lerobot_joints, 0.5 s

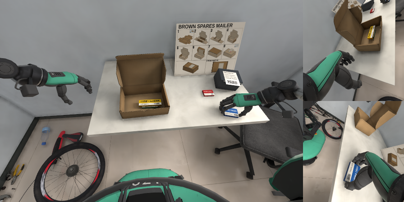R joints 21 81 -41 81 128 -60 -94, 392 -453 16, 0 1 -100, 35 94 1, 73, tips 15 2 124, 21 88 125, 4 92 125, -12 94 122, -28 100 105. L joints 17 57 -6 115 76 -74 -23, 453 266 150, 0 0 -100, -67 74 0, 70, tips 15 -4 124, 21 -90 125, 4 -89 125, -13 -90 122, -27 -90 109. Torso joints 270. Base. Head -5 48. Camera 120 -7 535, 59 -6 -80, -9 -100 1
{"right_j1.pos": 21.4, "right_j2.pos": 81.3, "right_j3.pos": -40.8, "right_j4.pos": 80.5, "right_j5.pos": 127.8, "right_j6.pos": -60.1, "right_j7.pos": -94.4, "right_grip.pos": 76, "right_thumb_x.pos": 15.4, "right_thumb_y.pos": 2.1, "right_thumb_z.pos": 124.3, "right_index_x.pos": 21.3, "right_index_y.pos": 87.9, "right_index_z.pos": 125.0, "right_middle_x.pos": 4.0, "right_middle_y.pos": 92.2, "right_middle_z.pos": 125.2, "right_ring_x.pos": -12.2, "right_ring_y.pos": 94.4, "right_ring_z.pos": 121.7, "right_little_x.pos": -27.7, "right_little_y.pos": 99.6, "right_little_z.pos": 104.8, "left_j1.pos": 16.5, "left_j2.pos": 57.1, "left_j3.pos": -6.3, "left_j4.pos": 114.6, "left_j5.pos": 76.2, "left_j6.pos": -73.9, "left_j7.pos": -22.5, "left_grip.pos": 73, "left_thumb_x.pos": 15.0, "left_thumb_y.pos": -4.4, "left_thumb_z.pos": 123.8, "left_index_x.pos": 21.2, "left_index_y.pos": -89.7, "left_index_z.pos": 125.3, "left_middle_x.pos": 4.1, "left_middle_y.pos": -88.9, "left_middle_z.pos": 125.0, "left_ring_x.pos": -12.6, "left_ring_y.pos": -89.6, "left_ring_z.pos": 121.9, "left_little_x.pos": -27.4, "left_little_y.pos": -90.1, "left_little_z.pos": 108.9, "t1.pos": 269.7, "forward.pos": 0.0, "left.pos": 0.0, "turn_left.pos": 0.0, "pan.pos": -5.0, "tilt.pos": 47.9}

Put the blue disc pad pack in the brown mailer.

{"right_j1.pos": 21.4, "right_j2.pos": 82.1, "right_j3.pos": -40.6, "right_j4.pos": 81.3, "right_j5.pos": 128.2, "right_j6.pos": -60.2, "right_j7.pos": -93.9, "right_grip.pos": 68, "right_thumb_x.pos": 15.4, "right_thumb_y.pos": 4.1, "right_thumb_z.pos": 124.3, "right_index_x.pos": 21.3, "right_index_y.pos": 85.2, "right_index_z.pos": 125.0, "right_middle_x.pos": 4.1, "right_middle_y.pos": 82.6, "right_middle_z.pos": 125.2, "right_ring_x.pos": -12.2, "right_ring_y.pos": 84.4, "right_ring_z.pos": 121.7, "right_little_x.pos": -27.7, "right_little_y.pos": 102.6, "right_little_z.pos": 103.7, "left_j1.pos": 16.5, "left_j2.pos": 57.1, "left_j3.pos": -6.3, "left_j4.pos": 114.6, "left_j5.pos": 76.2, "left_j6.pos": -73.9, "left_j7.pos": -22.5, "left_grip.pos": 73, "left_thumb_x.pos": 15.1, "left_thumb_y.pos": -4.9, "left_thumb_z.pos": 123.9, "left_index_x.pos": 21.1, "left_index_y.pos": -88.9, "left_index_z.pos": 125.8, "left_middle_x.pos": 4.1, "left_middle_y.pos": -88.6, "left_middle_z.pos": 125.0, "left_ring_x.pos": -12.6, "left_ring_y.pos": -90.4, "left_ring_z.pos": 121.7, "left_little_x.pos": -27.3, "left_little_y.pos": -90.9, "left_little_z.pos": 108.4, "t1.pos": 269.7, "forward.pos": 0.0, "left.pos": 0.0, "turn_left.pos": 0.0, "pan.pos": -5.0, "tilt.pos": 47.9}
